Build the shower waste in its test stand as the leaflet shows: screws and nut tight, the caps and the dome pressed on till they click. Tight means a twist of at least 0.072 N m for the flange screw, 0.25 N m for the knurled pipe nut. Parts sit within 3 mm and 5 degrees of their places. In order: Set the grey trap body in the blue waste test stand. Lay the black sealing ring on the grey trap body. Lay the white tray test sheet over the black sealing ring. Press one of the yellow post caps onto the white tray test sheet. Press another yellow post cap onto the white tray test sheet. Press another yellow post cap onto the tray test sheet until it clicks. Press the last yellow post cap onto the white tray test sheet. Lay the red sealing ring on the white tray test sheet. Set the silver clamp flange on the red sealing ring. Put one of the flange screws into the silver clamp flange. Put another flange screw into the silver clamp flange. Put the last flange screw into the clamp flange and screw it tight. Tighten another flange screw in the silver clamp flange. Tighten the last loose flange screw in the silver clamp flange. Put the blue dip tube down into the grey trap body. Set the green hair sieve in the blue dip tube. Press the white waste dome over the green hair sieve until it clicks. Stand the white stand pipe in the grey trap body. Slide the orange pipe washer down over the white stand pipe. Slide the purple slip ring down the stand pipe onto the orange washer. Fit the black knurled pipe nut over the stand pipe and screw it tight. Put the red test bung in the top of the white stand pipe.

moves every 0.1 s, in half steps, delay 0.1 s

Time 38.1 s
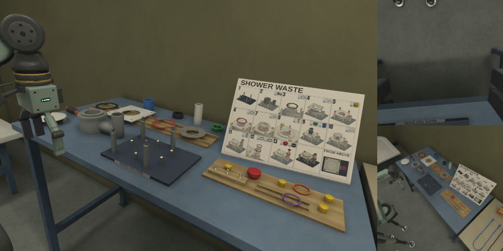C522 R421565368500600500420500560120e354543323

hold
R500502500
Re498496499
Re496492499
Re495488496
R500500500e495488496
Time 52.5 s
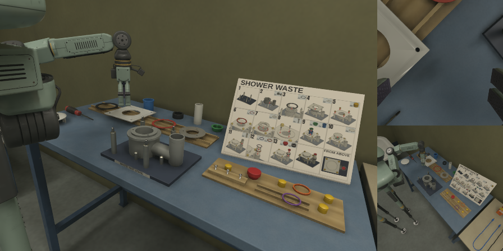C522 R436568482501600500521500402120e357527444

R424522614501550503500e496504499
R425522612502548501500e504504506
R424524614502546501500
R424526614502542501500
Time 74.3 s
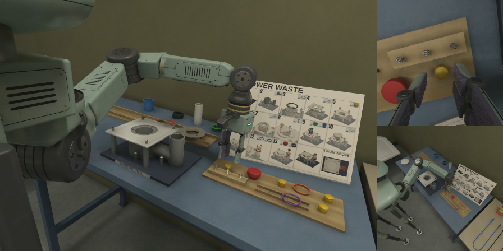C522 R541585404499600500431499572036e454523427

R500508500
hold
hold
R499504504
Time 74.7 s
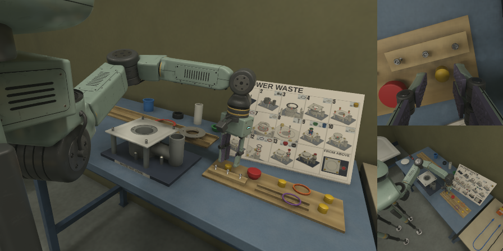C522 R541586404500600499431500573036e454525427

R498510506
R499520504
R499524502
R500522500
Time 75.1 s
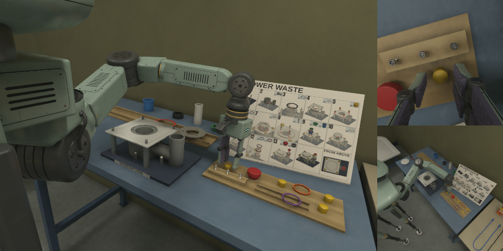C522 R541590404500600499431500573036e453527428

R500516500
hold
hold
hold
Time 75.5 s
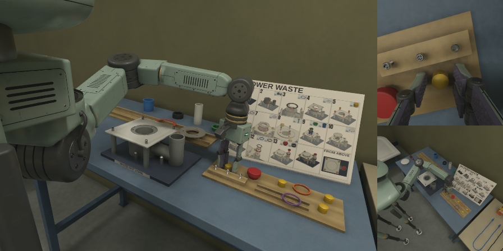C522 R541592404500600499431500573036e453528428

R500500500502500501464
hold
R500500500500500500500
hold
hold
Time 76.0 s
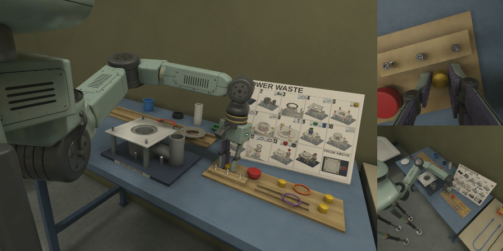C522 R541592404500600500431500573020e454527428

hold
hold
hold
hold
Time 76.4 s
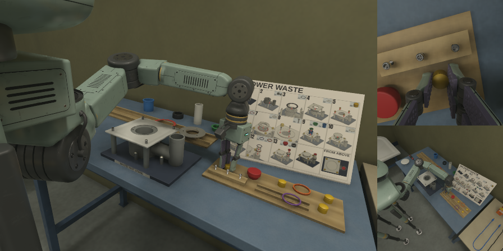C522 R541592404500600500431500572019e453528428

hold
R500486500
R499470502
R486448510
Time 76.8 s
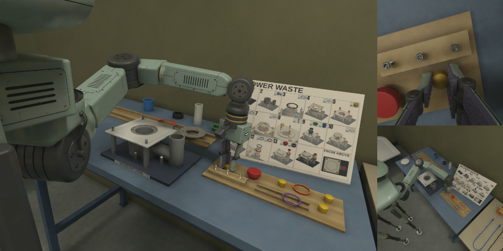C522 R541590405500600500431500572019e453526428

R468432519
R440426535
R414434549
R398444561e391480491
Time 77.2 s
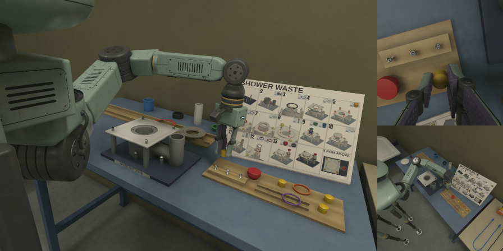C522 R534578408500600500431500573019e446522427

R393452563e389486486
R391460561
R391464563
R390466565
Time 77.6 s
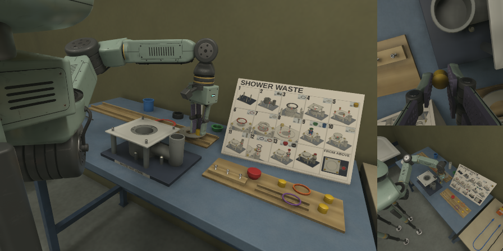C522 R513568421501600500431500572019e423519425

R391468563
R388470564
R388474564e422508463
R387482566e426512463
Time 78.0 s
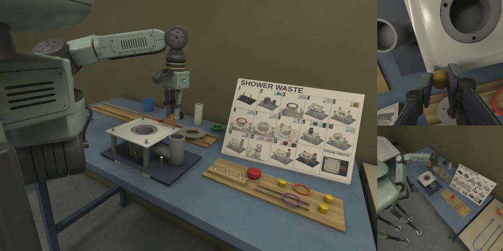C522 R490561434500600500431500573019e403522419

R393492561e435516466
R406508553
R432526539
R463534523
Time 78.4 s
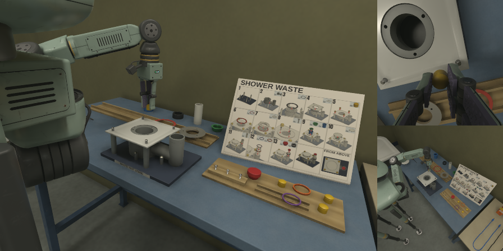C522 R466560447500600500431501572019e387527411

R486528510
R499516502
hold
hold
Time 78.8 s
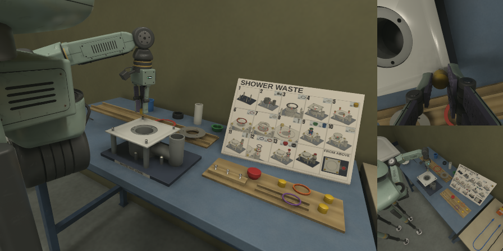C522 R463564449500600500431500573019e386529411

hold
R500506500
R498512499
R498514499
R500512500
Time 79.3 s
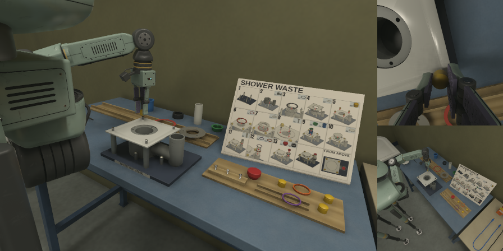C522 R463566449500600500431500572019e386530411

R502510501
R502508501
R500506500
R500504500
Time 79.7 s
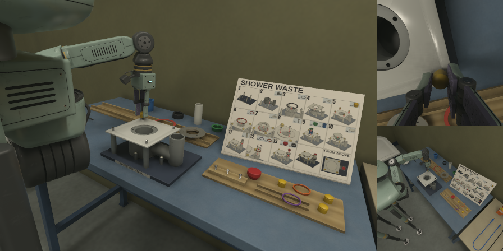C522 R463568450500600500431500573019e385531411

hold
hold
R500504500
R500508500
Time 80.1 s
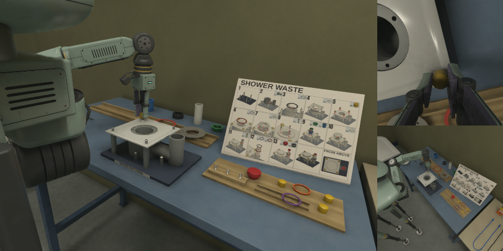C522 R463568450500600500431500573019e385531411

R500514500e499496497
R500514500e498486493
R498514499497500501500e498484493
R500516500497500501500e498486493
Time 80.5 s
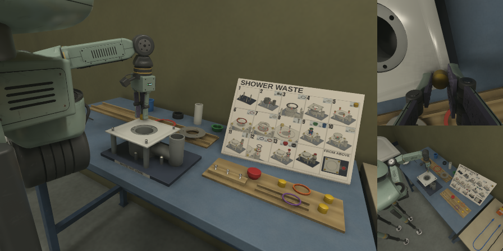C522 R463570450500600500431500572019e385529410

Re497492495
hold
hold
R500518500499500502514
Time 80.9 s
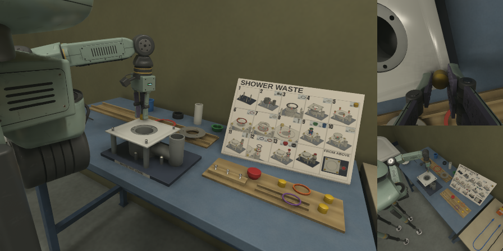C522 R463570450500600500431500572019e385527409

R500518500500500500512
R500512500500500500500
hold
hold
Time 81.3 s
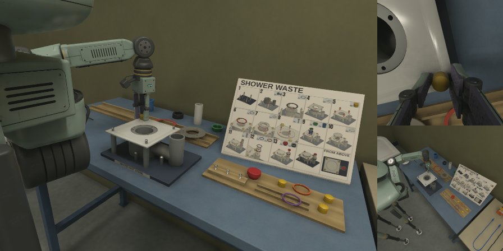C522 R463571449499600500431500572030e385528409

hold
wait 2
R500492500
R501474498
R506448496
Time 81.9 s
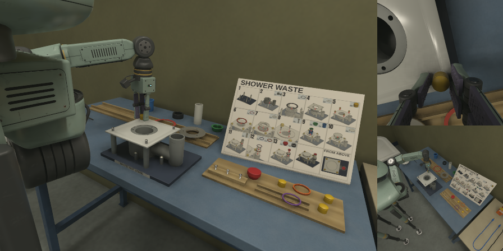C522 R463571449499600499431500572031e385528409

R516434490500502500504
R548440476500506500500
R579460459500508500500
R602484446500510500500e566470530
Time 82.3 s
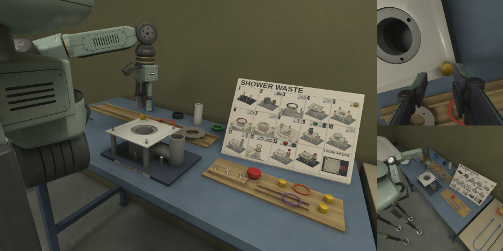C522 R470558446499600500433500574035e392520412

R613500439500512500500e575474533
R618510436498514499500e583480536
R618516436498516499500e589488536
R620520437501518498500e596492534
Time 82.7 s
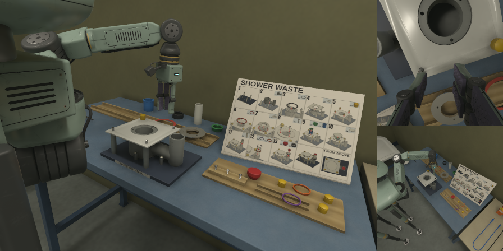C522 R493558433499600499440500580035e409516419

R618522436501518498500e603500532
R618522436501516498500e612524537
R621522435499518497500e620528532
R620522437499518497500
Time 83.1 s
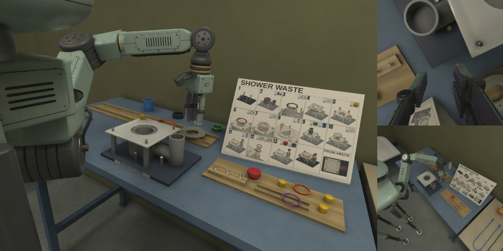C522 R515562422499600500449499586035e426517424

R616522437501518498500
R618524436501518498500
R618526438501516498500
R618528436501516498500
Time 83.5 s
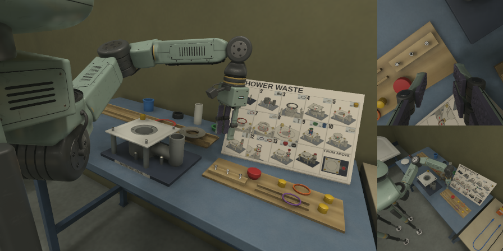C522 R542567407499600500462500592036e459520425

R616532435501516498500
R614538437501514496500
R608548441501512496500
R587554453501510498500
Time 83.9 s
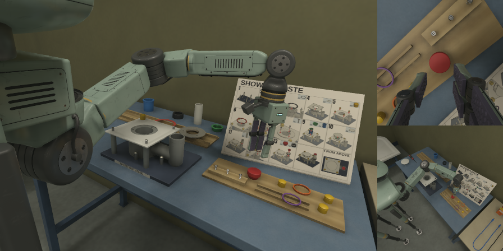C522 R563573395499600500471500596035e477523419

R563556468501508498500
R535546484
R516534495
R503518503
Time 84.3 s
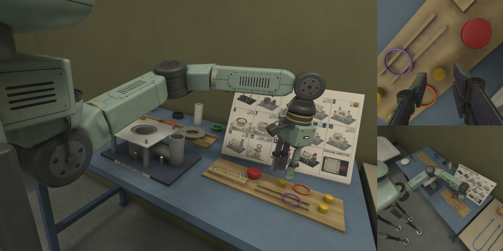C522 R577585387499600500476500597035e492530413

hold
R499500502
hold
hold
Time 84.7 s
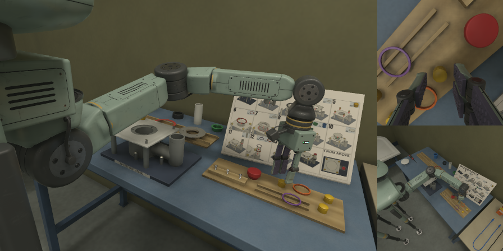C522 R578586387500600500476500597035e491530413

R502506501
R504512501
R504520501
R502524501
R500522500
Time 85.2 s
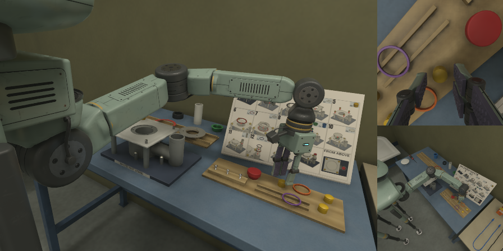C522 R578588387500600500476500597035e492531414

R500518500
hold
hold
hold
